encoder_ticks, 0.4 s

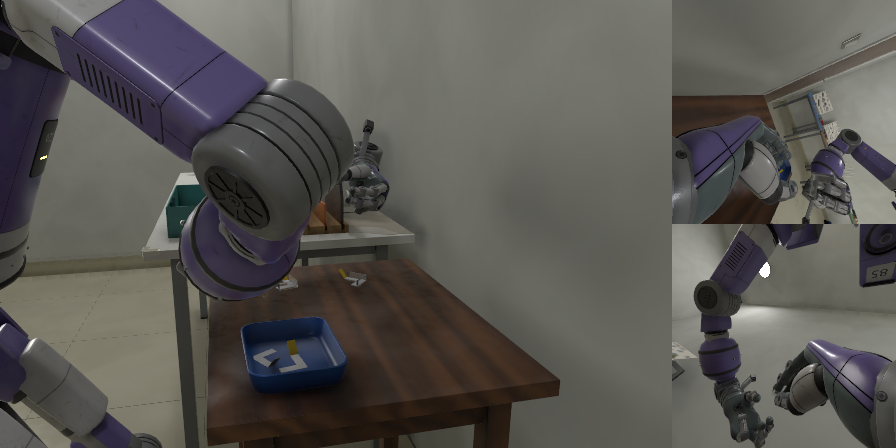R joints 83 29 -125 112 -91 -79 112, 380 78 200, 78 60 -16, -4 30 95, 0, tips 15 40 124, 24 53 125, 6 53 124, -11 43 56. L joints 75 38 -58 54 138 -92 5, 458 133 188, -78 -62 3, -56 73 40, 30, tips 15 -24 124, 24 -69 125, 7 -69 125, -10 -41 66. Torso joints 426. Base. Camera 256 -712 331, 21 95 -23, 98 -22 0
2997,2374,628,3323,1012,1154,3322,0,15,40,124,24,53,125,6,53,124,-11,43,56,2907,2476,1384,2666,3622,997,2102,30,15,-24,124,24,-69,125,7,-69,125,-10,-41,66,426,0,0,2048

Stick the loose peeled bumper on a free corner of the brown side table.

2998,2396,627,3278,889,1153,3412,0,16,53,119,22,46,123,5,47,121,-11,43,56,2849,2500,1385,2783,3677,1048,2213,30,15,-24,124,24,-69,125,7,-69,125,-10,-41,65,426,0,0,2048
